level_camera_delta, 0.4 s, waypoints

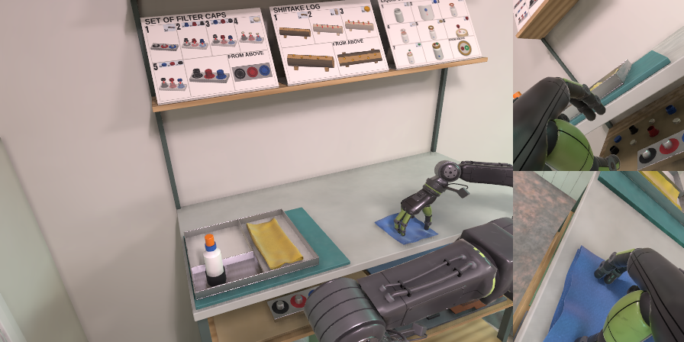R 481 683 936, 1 100 0, -99 1 -16, 76, tips 15 2 124, 24 92 125, 6 94 125, -10 40 65, -21 39 58. L 152 698 641, -27 71 65, 28 70 -66, 52, tips 15 -13 124, 23 -80 125, 6 -81 125, -10 -40 66, -21 -39 60. Base. Camera 699, -4 41 91, 100 9 0

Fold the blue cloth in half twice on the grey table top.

R493501499500529500499t501500500i500500500m500501500r500500500l499500499 L500500500500500500501t500500500i500499500m500500500r500500500l499501500 B500500500
